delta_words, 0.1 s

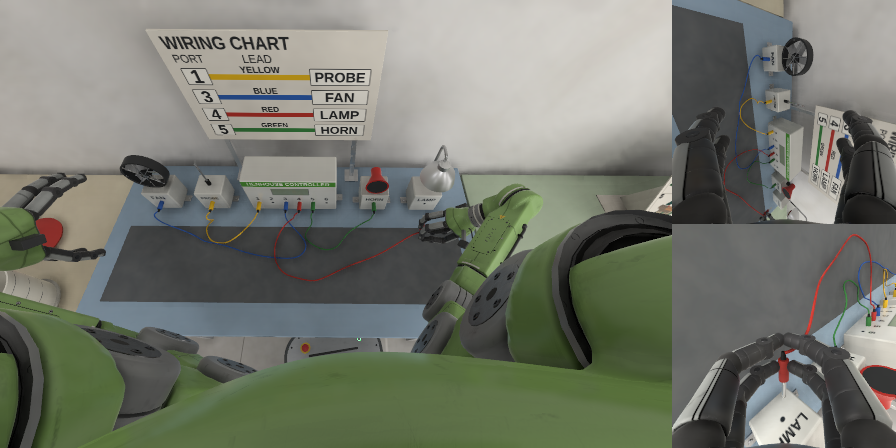R 270 713 333, -63 78 6, -75 -62 24, 0, tips 18 -6 146, 18 6 146, -18 11 146, -18 -13 146. L -488 429 232, 1 71 71, 4 -71 70, 126, tips 18 74 147, 18 -74 147, -18 -74 147, -18 74 147. Base. Head -9 63. Camera 778, 0 89 45, 100 0 0

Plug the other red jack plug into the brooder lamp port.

R right 12 down 3 away 5 tipaway 2 ccw 5 tipleft 4 open 1t500505498i500493497m500491496r500510496 L right 0 tipaway 0 B500500500
